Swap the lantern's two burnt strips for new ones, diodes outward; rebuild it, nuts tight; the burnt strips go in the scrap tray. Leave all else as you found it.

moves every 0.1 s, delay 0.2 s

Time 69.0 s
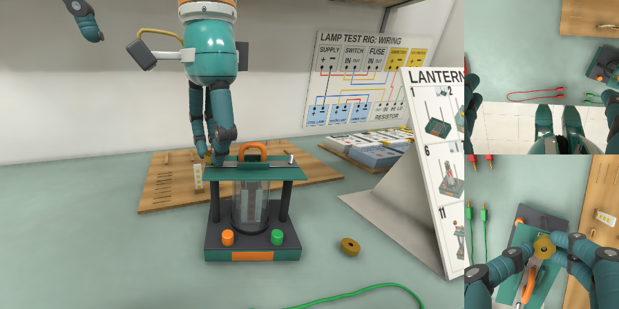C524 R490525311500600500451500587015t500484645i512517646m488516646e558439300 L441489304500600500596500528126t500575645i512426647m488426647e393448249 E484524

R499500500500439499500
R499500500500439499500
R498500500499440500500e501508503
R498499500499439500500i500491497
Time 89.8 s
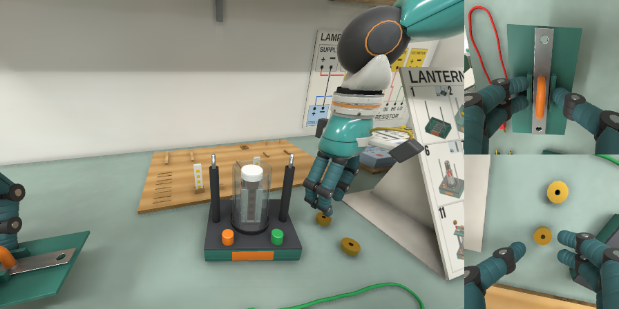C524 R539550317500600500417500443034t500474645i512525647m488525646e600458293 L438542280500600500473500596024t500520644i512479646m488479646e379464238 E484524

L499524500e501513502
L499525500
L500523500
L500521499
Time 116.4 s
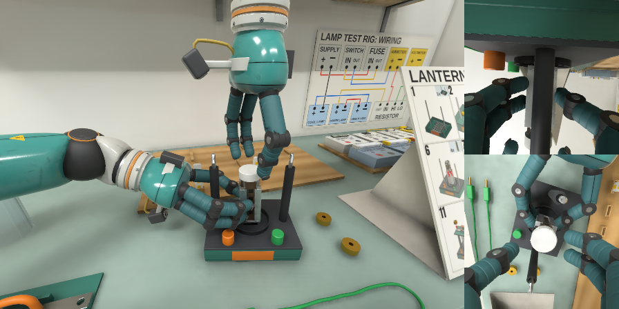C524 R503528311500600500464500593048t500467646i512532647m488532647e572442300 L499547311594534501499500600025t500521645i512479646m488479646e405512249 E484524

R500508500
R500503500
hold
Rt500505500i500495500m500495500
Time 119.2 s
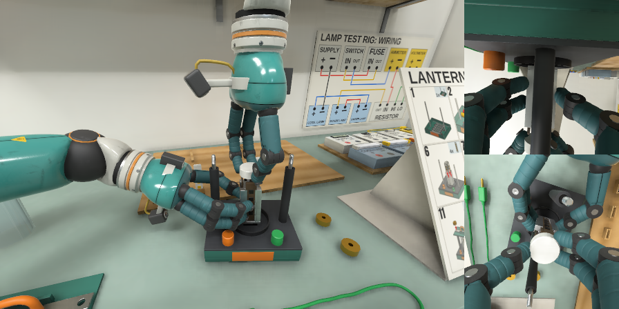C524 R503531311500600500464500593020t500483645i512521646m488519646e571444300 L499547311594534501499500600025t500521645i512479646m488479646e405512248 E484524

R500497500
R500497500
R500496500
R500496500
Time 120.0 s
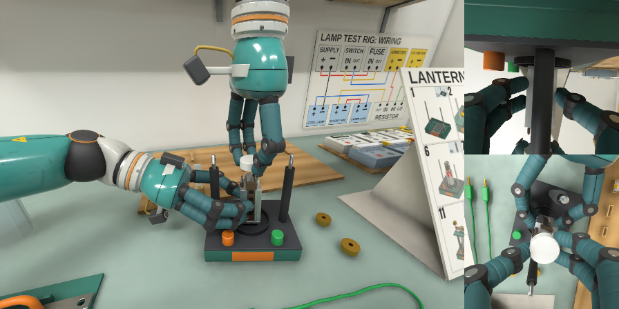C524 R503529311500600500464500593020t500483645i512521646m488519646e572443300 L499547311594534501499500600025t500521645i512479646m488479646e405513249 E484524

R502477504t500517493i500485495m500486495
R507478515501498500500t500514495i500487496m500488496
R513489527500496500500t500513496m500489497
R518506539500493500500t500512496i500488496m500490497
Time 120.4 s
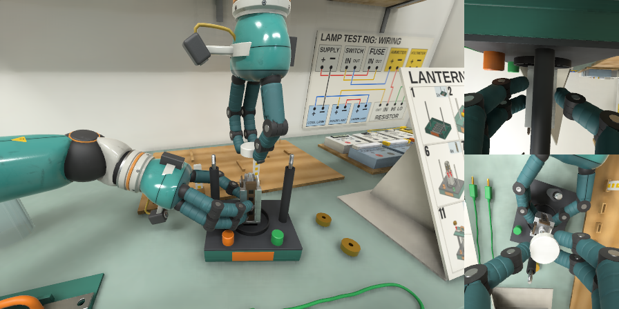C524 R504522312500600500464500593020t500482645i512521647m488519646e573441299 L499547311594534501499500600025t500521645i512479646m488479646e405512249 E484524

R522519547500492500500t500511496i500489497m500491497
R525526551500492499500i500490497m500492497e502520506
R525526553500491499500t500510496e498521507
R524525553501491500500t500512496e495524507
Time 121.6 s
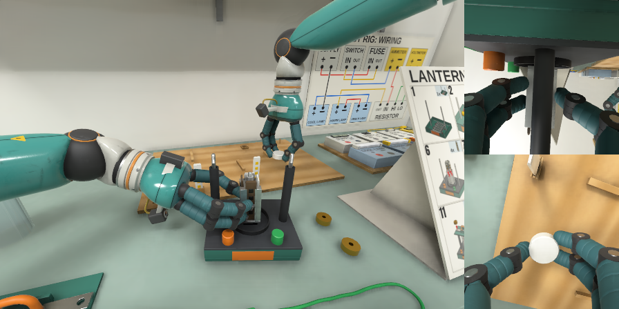C524 R527549361500600500440500580021t500481646i512521647m488519646e570466305 L499547311594534501499500600025t500521645i512479646m488479646e405512249 E484524

R500521501
R500513501
Rt500510497i500491498m500493498
Rt500503499i500497499m500498499
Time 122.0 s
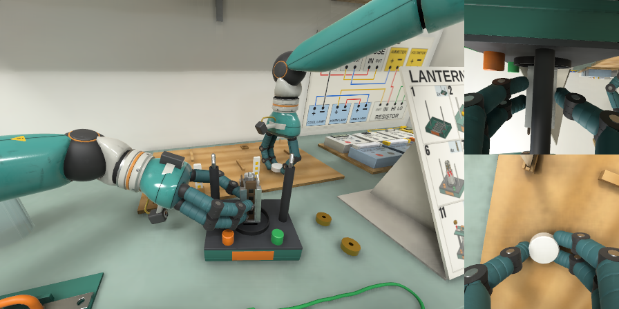C524 R527558362500600500440500580021t500481645i512520646m488519646e568472305 L499547311594534501499500600025t500521645i512479646m488479646e405512249 E484524

Rt500499500i500501500m500501500
Rt500498500i500502500m500502500
Rt500497500i500503500m500503500
Rt500495500i500505500m500504500 L500501500
Rt500488500i500510500m500510500
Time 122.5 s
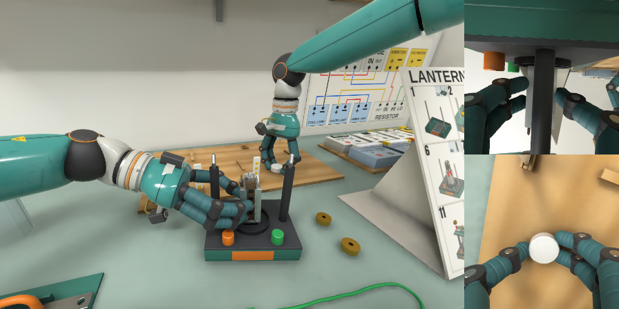C524 R527558362500600500440500580024t500480645i512522647m488520646e568473305 L499547311594534501499500600025t500521645i512479646m488479646e405512249 E484524

Rt500487500i500511500m500511500
Rt500488500i500511500m500511500
Rt500492500i500508500m500508500
Ri500504500m500504500
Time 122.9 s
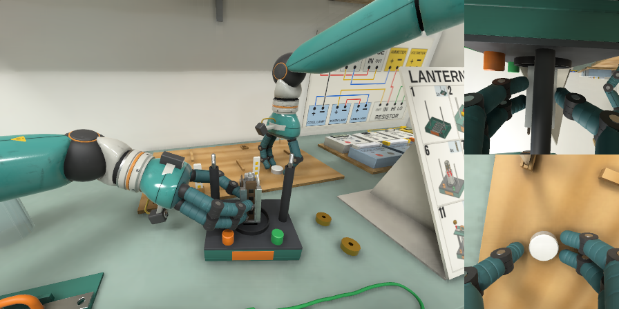C524 R527558362500600500440500580041t500470645i512529646m488528646e568473305 L499547311594534501499500600025t500521645i512479646m488479646e405512249 E484524

Rt500506499i500496500m500496500
Rt500513498i500491499m500491499
Rt500516497i500488498m500488498
Ri500490499
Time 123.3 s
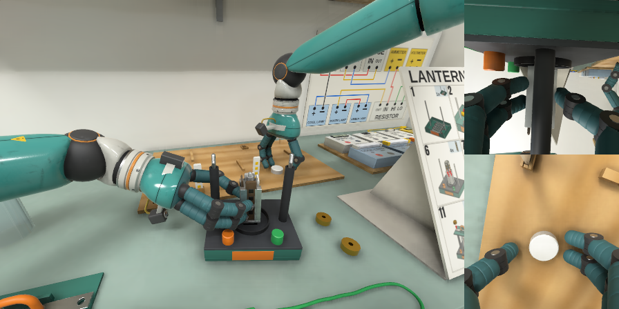C524 R527558362500600500440500580046t500468645i512532646m488531646e568473305 L499547311594534501499500600025t500521645i512479646m488479646e405512249 E484524

Rt500494502i500503501m500504501
Rt500490503i500506502m500508502
Rt500489503i500508502m500508502
Ri500506502
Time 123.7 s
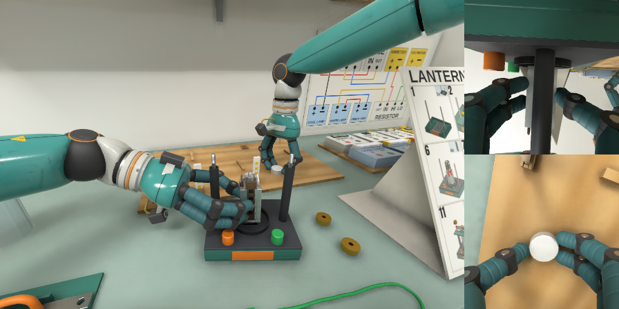C524 R527558362500600500440500580034t500474644i512525645m488526645e568473305 L499547311594534501499500600025t500521645i512479646m488479646e405512249 E484524

R500495499t500495501i500505501m500504501
R500484499t500496501i500504501e503487500
R499473499t500500501i500501500m500500501e505480499
R498469496t500502500i500498500m500498500e507478498
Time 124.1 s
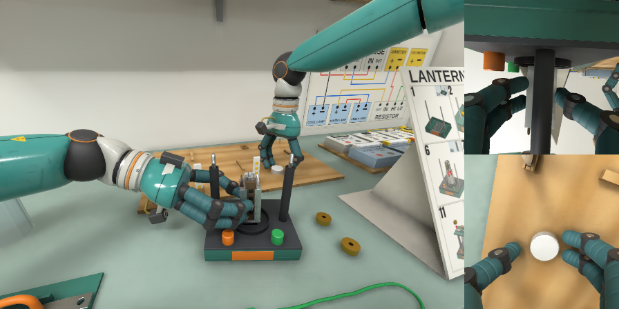C524 R527557361500600500440500580045t500468646i512531647m488530647e568472305 L499547311594534501499500600025t500521645i512479646m488479646e405512249 E484524

R495469491500499500500t500503499
R493471486t500507498i500494499m500495499
R487472476501500501500t500503499i500498499m500498499
R480473464501500502500t500506499i500495499m500495499
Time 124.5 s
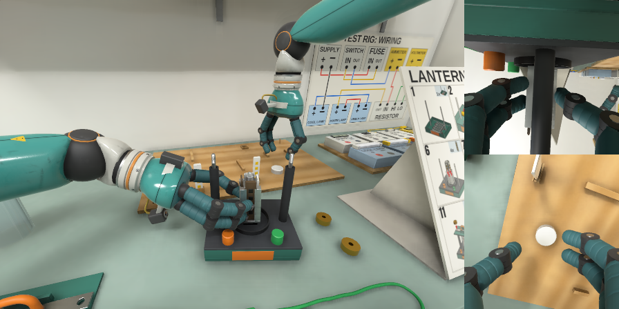C524 R525543359500600501439499579043t500470646i512530647m488529647e571463305 L499547311594534501499500600025t500521645i512479646m488479646e405512249 E484524

R475474455501499502500t500499500i500500501m500500501
R474477451501499501500t500503500i500497500m500497500e506474493
R473479450501500501500t500498500i500501500m500501500e501475493 Lt500475489i500522491
R472479449501500501500t500499501
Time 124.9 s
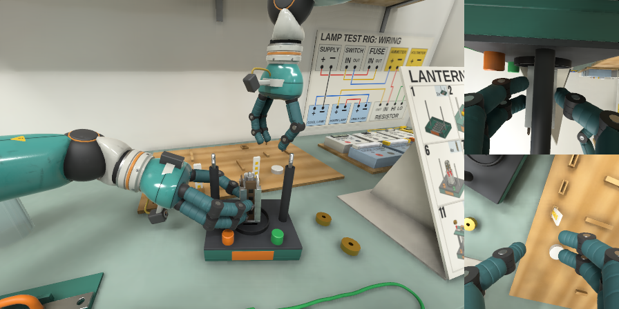C524 R516532342498600503438496579035t500474645i512526647m488526647e577453302 L499547311594534501499500600025t500521645i512479646m488479646e405512249 E484524

R473480451501500502500i500501500m500501500
R475482453501499502500
R479489460
R484502471500500501500
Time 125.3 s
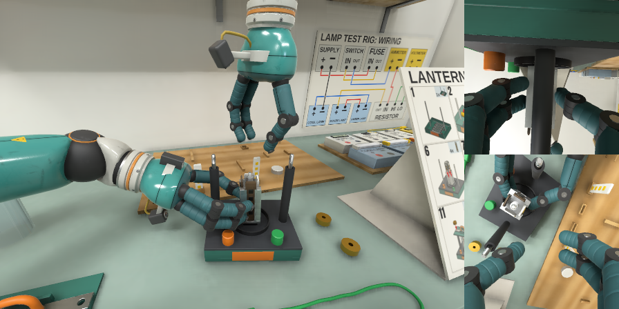C524 R505523321496600506439492579036t500473646i512527646m488526646e577443299 L499547311594534501499500600025t500521645i512479646m488479646e405512249 E484524

R490513484e490500502
R496518493
R499515498
hold
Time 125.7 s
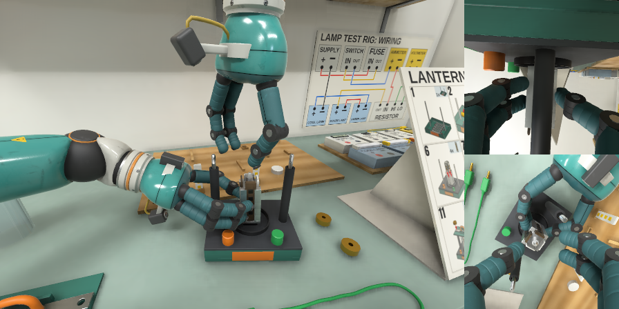C524 R499525310495600507438491578037t500473646i512527646m488526646e572441299 L499547311594534501499500600025t500521645i512479646m488479646e405513249 E484524

hold
hold
R501507500 L500501500500500501500t500478491i500519493m500518494
R501514501500499500500 L501501500500500502500t500481493i500516494m500515495
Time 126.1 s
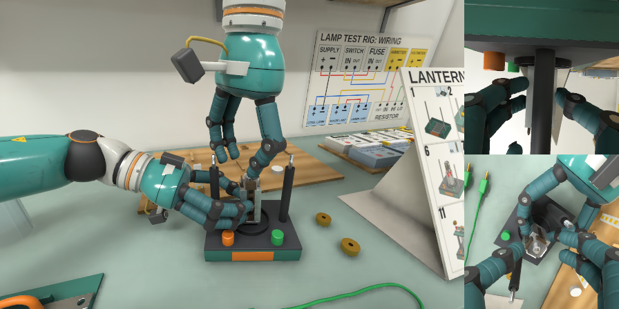C524 R499528310494600507438491578037t500473646i512527646m488526646e571442300 L499547311594534501499500600025t500521645i512479646m488479646e405512249 E484524

R500517501 L501501500500500502500t500483494i500515495m500514496
R499514502 L501501500500500502500t500484494i500514495m500513496
R500512503 Lt500485495i500513496m500512497
R500510504 Lt500486495i500512496m500511497
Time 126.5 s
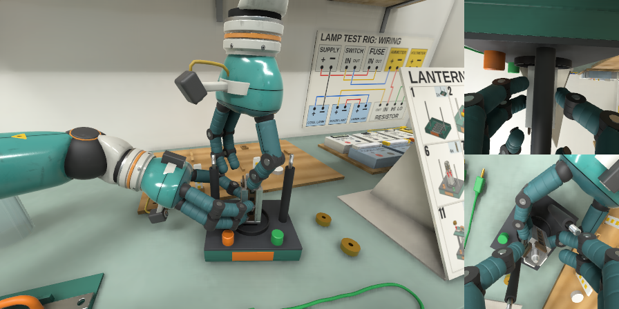C524 R499533310494600507438491578037t500473646i512527646m488526646e571445301 L499547311593536501499500600025t500521645i512479646m488479646e405512249 E484524

R500509504 L500501500
R500508504 Lt500487496i500511496m500510497
R500509503
R500508502
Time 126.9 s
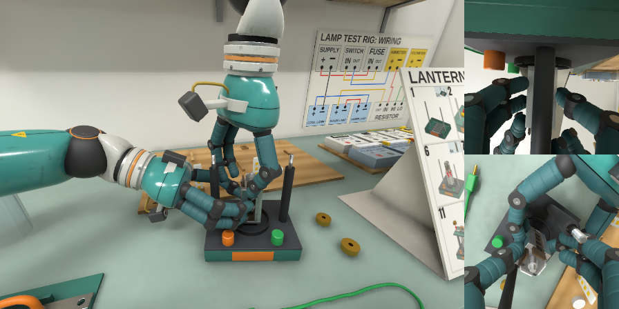C524 R499537311494600506438491578037t500472646i512527646m488526646e570448302 L499547311593537501499500600026t500522645i512479646m488479647e405511249 E484524

R500505501t500501499
R500502501t500503499 Lm500509498
R500497501 Lt500487496i500510497
R500491501501500500500t500504499
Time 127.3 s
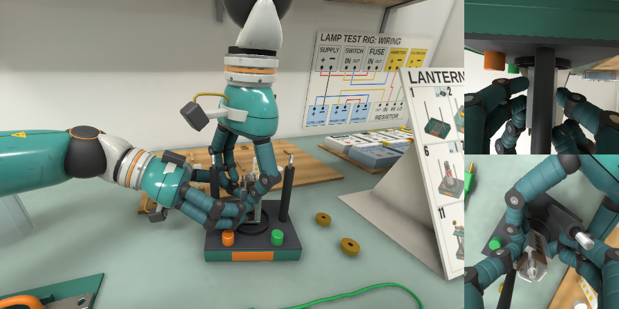C524 R499540312495600506438492578039t500470646i512527646m488526646e569450302 L499547311593537501499500600026t500522645i512479646m488479646e405511249 E484524

R500487501
R500485501
R500486501
R500487501t500503500e500491497
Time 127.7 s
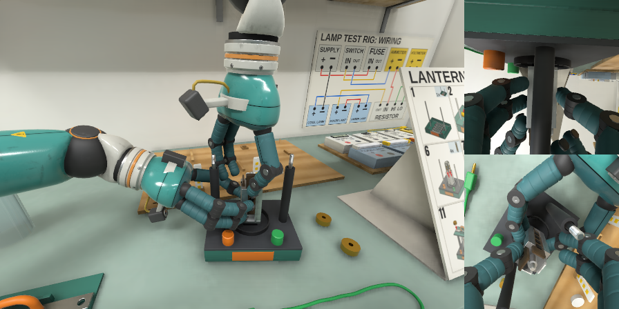C524 R499535312494600507438491578038t500472645i512527646m488526646e571447302 L499547311593537501499500600026t500522645i512479646m488479647e405511249 E484524

R500488502t500503500e500491498
R500489502
R500494501
hold
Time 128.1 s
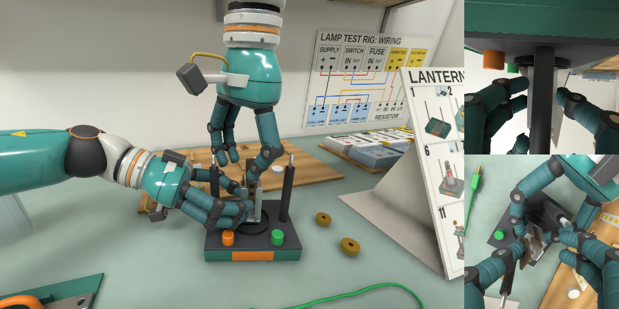C524 R499530312495600507438491578037t500472646i512527646m488526646e571444301 L499547311593537501498500600026t500522645i512479646m488480647e405511249 E484524

hold
hold
Rt500505499i500497500m500497500
Rt500509498i500494499m500494499
Rt500513496i500491498m500491498
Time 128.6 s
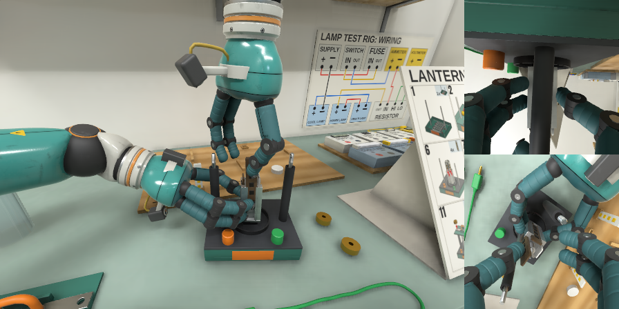C524 R499528312494600507438491578036t500473646i512527646m488526646e571443301 L499547312593537501498500600026t500522646i512479646m488480647e404511249 E484524

Rt500510497i500494498m500494498
R501500500t500508497i500496499m500496499
R501500499t500503499i500501500m500501500 Lt500486495m500506498
R501500499t500505499i500499500m500499500
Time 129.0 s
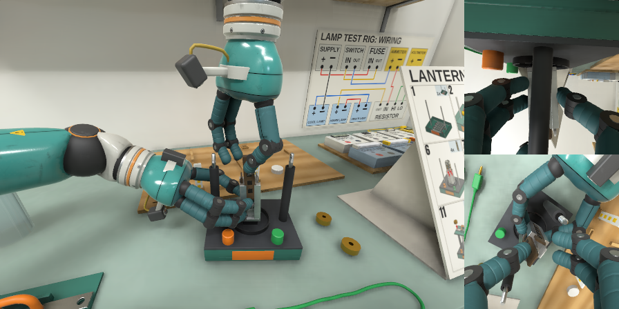C524 R499529312495600507438491578021t500480644i512519645m488519645e571443301 L499547312593537502498500600026t500523646i512479646m488481647e404511249 E484524

R501500499t500502499i500501500m500501500
R502500499t500504499i500499500m500499500
R502500499t500502499i500501500m500501500
R502500499t500504499i500499500m500499500
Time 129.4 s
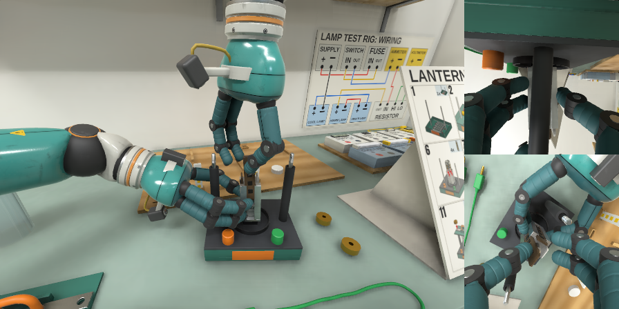C524 R499529311495600507438491578020t500482643i512519645m488519645e572443300 L499547312593537502498500600026t500523646i512479646m488480647e404511249 E484524

R501500499t500501499i500501500m500501500
R501500498t500503499i500499500m500499500
R501500498t500501499i500501500m500501500
R502500498t500503499i500499500m500499500
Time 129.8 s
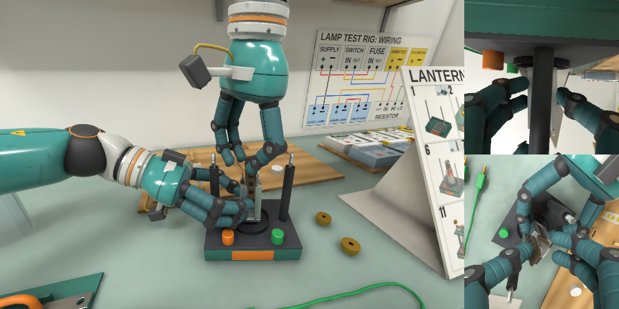C524 R500529311495600507438491578019t500482643i512519645m488519645e572443300 L499547312593537501498500600026t500522646i512479646m488480647e404511249 E484524

R502501499t500501500i500501500m500501500
R502501499t500502500i500499500m500499500
R502501498t500499500i500501500m500501500 Li500509497m500508497
R502500498t500502499i500499500m500499500
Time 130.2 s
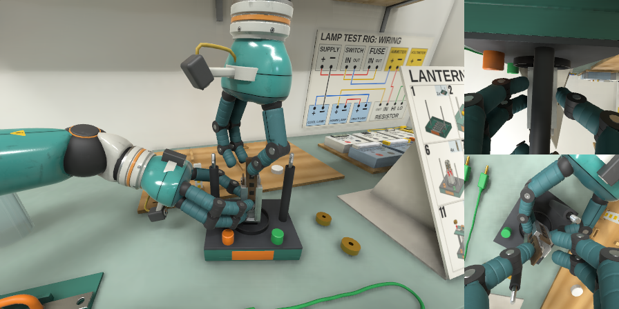C524 R501529310494600507438491578018t500483643i512519645m488519645e573443300 L499547311593537501498500600026t500522645i512479646m488479647e404511249 E484524

R501500498t500502499i500498500m500498500
Rt500507498i500494499m500494499
Ri500494499m500494499
R500500500t500506499i500495499m500495499
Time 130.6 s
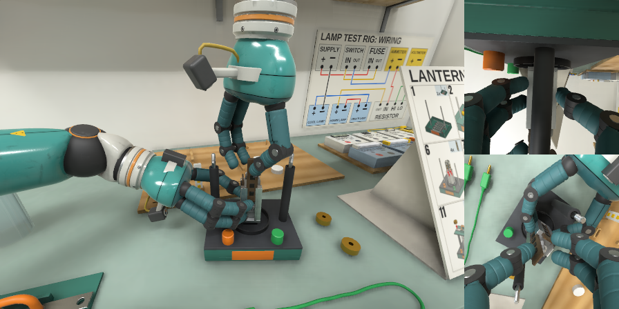C524 R501529309495600507438491578015t500485642i512518645m488517645e574443300 L499547311593537501499500600026t500522645i512479646m488479647e404511249 E484524

Rt500505499i500496499m500496499
Rt500505499i500496499m500496499
Rt500505499i500496500m500496500
hold
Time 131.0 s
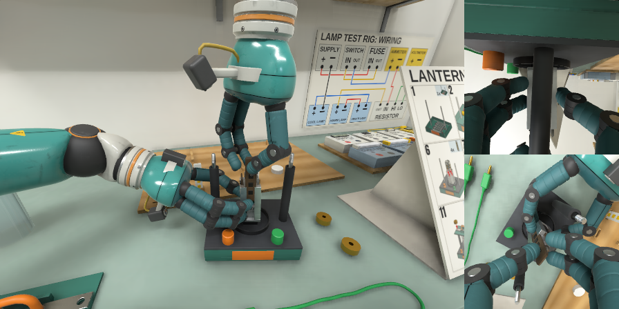C524 R501529309495600507438491578004t500490642i512512643m488512644e574443300 L499547312593537501498500600026t500522645i512479646m488480646e404511249 E484524

Rt500504499i500497500m500497500
Rt500505499i500497500m500497500
Rt500505499i500497500m500497500
Rt500505499i500497500
Rt500506498i500497499m500496499
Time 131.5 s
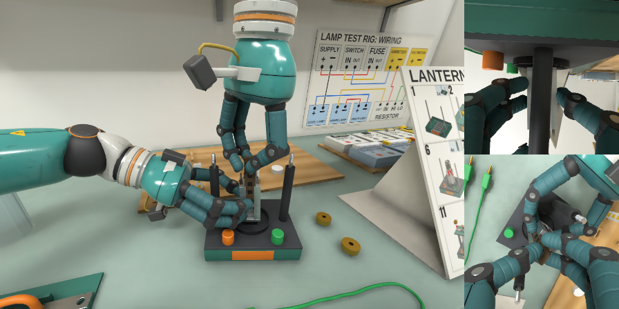C524 R501529309495600507438491578000t500494642i512506644m488508644e574443300 L499547312593537502498500600026t500522645i512479646m488480646e404511249 E484524

R500501500i500497499m500495498
Rt500506498
R501501500m500494498
R501500500
hold
Rt500506497i500497499
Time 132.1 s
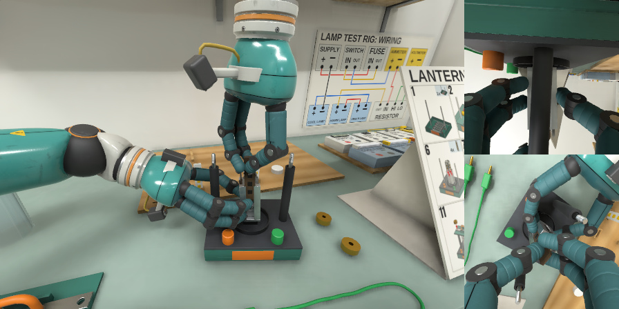C524 R502529309495600507438491578000t500494643i512505643m488507644e574443300 L499547312593537502498500600026t500522645i512479646m488480646e404511249 E484524

R500501500
Rt500507497m500494498
R501500499i500498500
R500499498
R499497497i500497499m500493497
R499491497t500503499i500499500m500495498
R500484499t500500501i500502501m500497499
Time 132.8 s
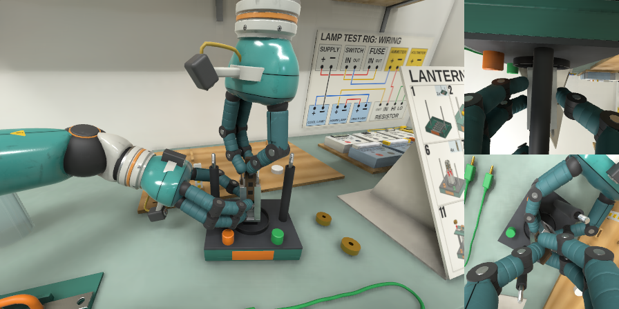C524 R502529308495600507438491578000t500495643i512504644m488507645e574442300 L499547312593537501498500600026t500522645i512479646m488480646e404511249 E484524

R500481500
R499481500t500501500
R500482500t500502499 L501500500500500500500
R500484500t500503499e501490495
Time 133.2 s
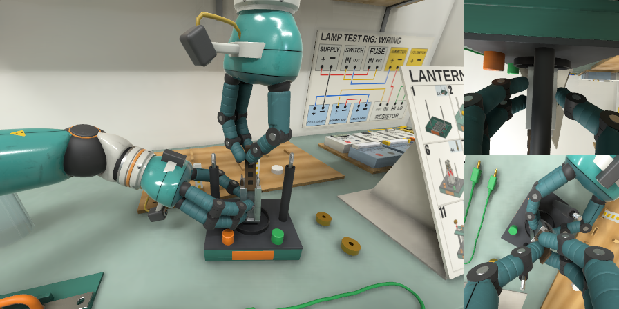C524 R502523308494600507438491578000t500494644i512505645m488508645e575440299 L499547311593537501499500600026t500522645i512479646m488479646e404511249 E484524

R500490500
Ri500499500
hold
R500500501
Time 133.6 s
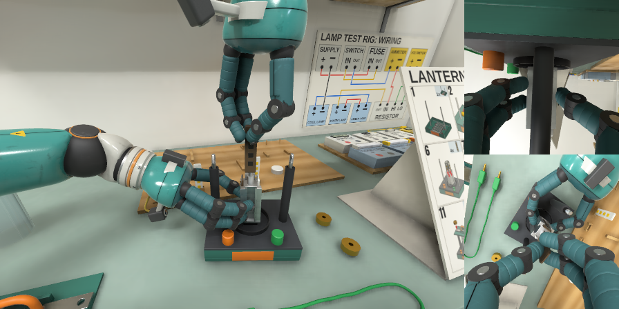C524 R502517308494600507438491578000t500494644i512506645m488508645e576436297 L499547311593537502498500600026t500522645i512479646m488479646e405511249 E484524

R499500501499499500500m500496499 Lt500489497i500507499m500506499
R498500505495495502500 Lt500496499i500502500m500502500
R497500509492490504500 Lt500501500i500499500m500499500
R499501507494492503500 Lt500503500i500498500m500498500
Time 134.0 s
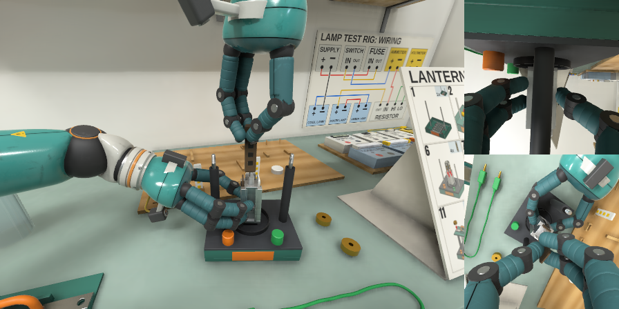C524 R501517308494600507437491577000t500494644i512505645m488508645e576437297 L499547311593537501498500600026t500522645i512479646m488479646e405511249 E484524

R500500503 L500498499t500504500i500497500m500497500
L499486499t500504500i500496500m500496500
L499474500500500499500t500506500i500495500m500494500e491485503
L499467501500499498500i500496500e490482503
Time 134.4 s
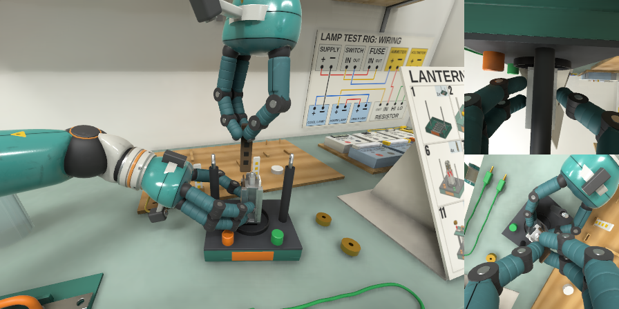C524 R501517310491600498430495571000t500494644i512505645m488508646e577440298 L499547311593537501499500600031t500525645i512476646m488476647e404511249 E484524

R500501500 L499466501500499498500i500497500
L499468500
L499474500500500499500t500501500
L499484500i500499500
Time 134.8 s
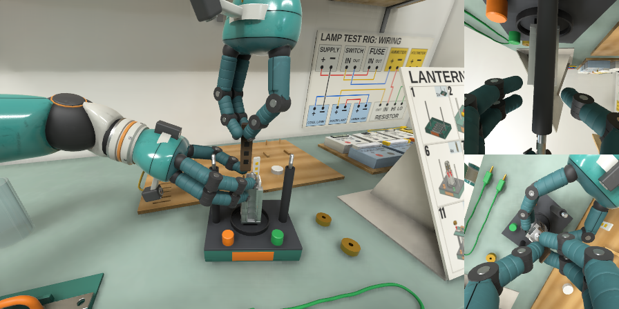C524 R501517310491600498430495571000t500494644i512505645m488508646e577440298 L499534311594535502498500600042t500530645i512471646m488471647e400504250 E484524

L500494500500500499500
hold
hold
L500501500t500496500i500504500m500505499
